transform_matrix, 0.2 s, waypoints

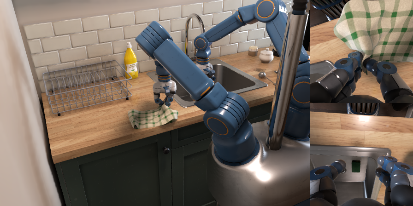R 475 -11 1006, 0 0 -100, 0 100 0, 62, tips 0 -43 116, 15 42 117, -15 42 117. L 465 194 966, 0 1 -100, 22 98 1, 0, tips 0 14 116, 15 -6 119, -15 -7 119. Camera -603 672 1604, 81 -33 -48, -39 -92 -5
right matrix: -1.000 0.002 -0.001 0.475 0.002 1.000 0.003 -0.011 0.001 0.003 -1.000 1.006; gripper: 0.062; thumb: 0.000 -0.043 0.116; index: 0.015 0.042 0.117; middle: -0.015 0.042 0.117
left matrix: -0.976 0.217 -0.001 0.465 0.217 0.976 0.006 0.194 0.002 0.005 -1.000 0.966; gripper: 0.000; thumb: 0.000 0.014 0.116; index: 0.015 -0.006 0.119; middle: -0.015 -0.007 0.119

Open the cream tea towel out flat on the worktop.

right gripper: 0.063
left matrix: -0.976 0.217 -0.002 0.476 0.217 0.976 0.005 0.204 0.003 0.004 -1.000 0.988; thumb: 0.000 -0.001 0.106; index: 0.015 0.006 0.112; middle: -0.015 0.007 0.112
